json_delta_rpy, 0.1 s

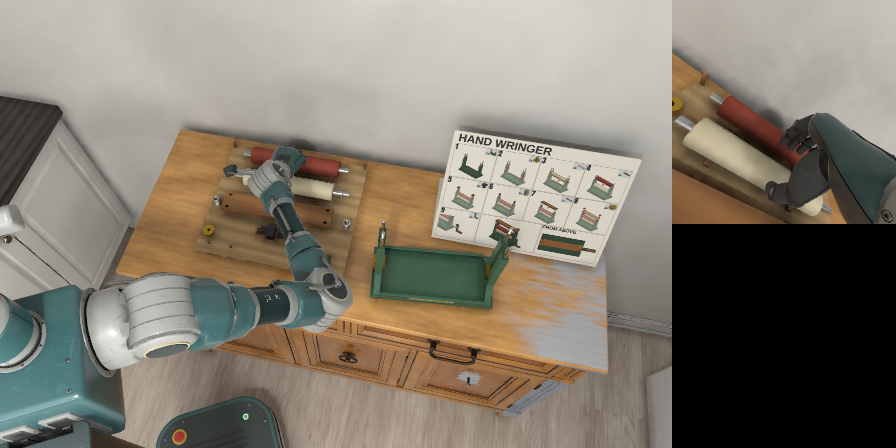R 551 -429 93, 15 -9 -98, 86 -48 17, 54, tips 15 12 124, 21 81 126, 4 81 125, -12 82 122, -28 84 109. Base. Camera -254 -348 1256, 47 -12 -88, -29 -96 -2

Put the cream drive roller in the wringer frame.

{"arm": {"position": {"x": 1.9, "y": -0.2, "z": -8.5}}}
